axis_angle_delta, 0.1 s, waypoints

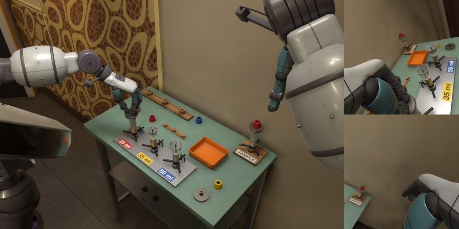R 678 -143 544, 0 0 -100, 100 0 0, 119, tips 21 -13 152, 30 130 154, 6 130 155. L 612 466 175, 4 -5 -100, -79 61 -6, 0, tips 23 -46 154, 34 -65 155, 9 -68 155. Base. Camera 120 -386 934, 50 59 -63, 75 -66 -2

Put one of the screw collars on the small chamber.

right position: 0.0 0.1 0.0; rotation: -0.28 -0.96 -0.09 0.1; thumb: 0.0 0.0 0.0
left position: 0.2 0.2 0.0; rotation: 0.00 0.01 -1.00 39.0; gripper: 0.0; thumb: -0.1 -0.6 -0.2; index: -0.2 0.3 -0.1; middle: 0.0 0.2 -0.1
base: 0.1 0.0 0.0
